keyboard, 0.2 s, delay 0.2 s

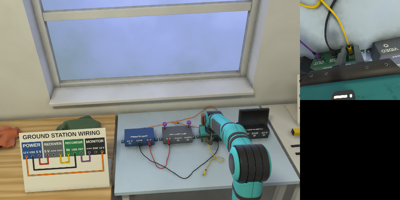R 284 1214 1256, -2 95 33, -100 0 -6, 24. Camera 1253, -2 59 81, 100 3 0

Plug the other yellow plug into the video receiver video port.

> a5 r5 s18 q13
